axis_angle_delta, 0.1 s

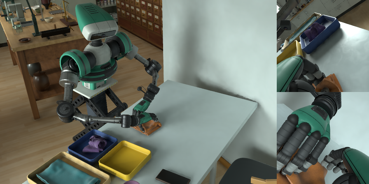R 477 -71 44, 7 45 -89, 14 88 46, 76, tips 15 1 124, 21 92 125, 4 92 125, -13 92 122, -27 94 107. L 381 -52 32, -2 -20 -98, 13 97 -20, 3, tips 16 -44 120, 20 -60 124, 4 -63 124, -12 -62 122, -27 -64 109. Base. Camera 1377 -1274 1075, -55 69 -47, 80 60 -6

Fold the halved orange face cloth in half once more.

right position: 0.0 0.0 -0.1; rotation: 0.99 0.11 -0.11 0.1; gripper: 7.7; thumb: 0.0 -0.2 0.0; index: 0.0 0.0 0.0; middle: 0.0 0.0 0.0; ring: 0.0 0.0 0.0; little: 0.0 0.0 0.0
left position: 0.1 0.3 -0.1; rotation: 0.64 0.75 0.18 0.1; gripper: 0.0; thumb: 0.1 -0.7 -0.2; index: 0.0 0.6 -0.2; middle: 0.0 0.3 0.0; ring: 0.0 0.3 0.0; little: 0.0 0.2 0.0
base: 0.0 0.0 0.0
